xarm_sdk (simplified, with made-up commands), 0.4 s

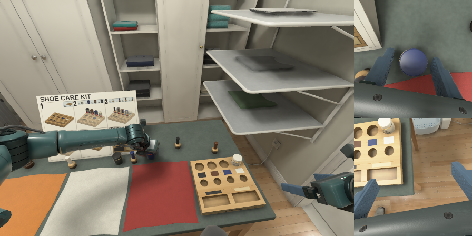R 422 -294 1015, 55 27 -79, 45 -89 0, 110. L 540 233 886, 44 -1 -90, -1 -100 1, 56. Base. Head 12 38. Camera 114 18 1438, 77 16 -62, 21 -98 0
right.set_servo_cartesian([422.1, -293.6, 1014.7, 180.0, -37.9, 26.5])
right.set_gripper_position(850)
left.set_servo_cartesian([540.4, 232.9, 886.4, 179.6, -26.0, -0.7])
left.set_gripper_position(432)
base.move(0.0, 0.0, 0.0)
head.move(12.0, 38.0)

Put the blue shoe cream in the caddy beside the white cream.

right.set_servo_cartesian([422.0, -293.6, 1014.8, 180.0, -37.9, 26.5])
left.set_servo_cartesian([542.8, 232.3, 880.5, 179.6, -26.1, -0.7])
left.set_gripper_position(455)
base.move(0.2, 0.1, 0.0)
